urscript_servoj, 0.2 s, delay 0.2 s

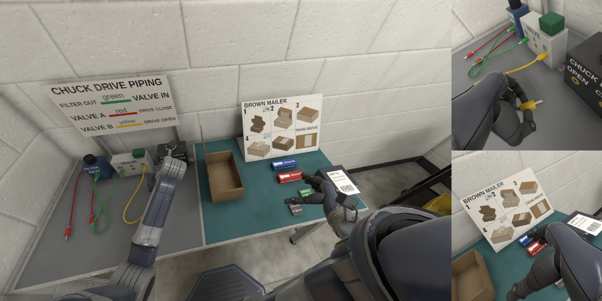R joints 79 -32 -3 144 55 -85 4, 313 -290 213, 64 47 -61, 60 -80 1, 96, tips 15 -12 123, 21 106 124, 4 106 125, -13 107 122, -28 104 102. L joints -5 22 -20 89 -28 -100 103, 519 163 68, 30 -15 -94, -18 -98 10, 3, tips 18 -34 106, 19 -58 108, 6 -45 62, -10 -43 56, -22 -42 51. Torso joints 617. Base. Camera 110 -16 675, 65 -14 -74, -20 -98 0
servoj([1.3854, -0.5544, -0.0454, 2.5195, 0.9614, -1.4859, 0.0639]) # right
rq_move(0) # right
set_thumb([0.015, -0.012, 0.123]) # right
set_index([0.021, 0.106, 0.124]) # right
set_middle([0.004, 0.106, 0.125]) # right
set_ring([-0.013, 0.107, 0.122]) # right
set_little([-0.028, 0.104, 0.102]) # right
servoj([-0.0874, 0.3848, -0.3459, 1.5546, -0.4888, -1.7489, 1.8014]) # left
rq_move(248) # left
set_thumb([0.018, -0.034, 0.106]) # left
set_index([0.019, -0.058, 0.108]) # left
set_middle([0.006, -0.045, 0.062]) # left
set_ring([-0.010, -0.043, 0.056]) # left
set_little([-0.022, -0.042, 0.051]) # left
set_torso([0.617])
set_base([0.000, 0.000, 0.0000])

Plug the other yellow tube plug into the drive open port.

servoj([1.3858, -0.5545, -0.0440, 2.5196, 0.9632, -1.4873, 0.0631]) # right
servoj([-0.1525, 0.5533, -0.2963, 1.2479, -0.4668, -1.7372, 2.0099]) # left
rq_move(255) # left
set_thumb([0.019, -0.041, 0.102]) # left
set_index([0.020, -0.049, 0.103]) # left
set_middle([0.006, -0.044, 0.063]) # left
set_little([-0.021, -0.042, 0.051]) # left
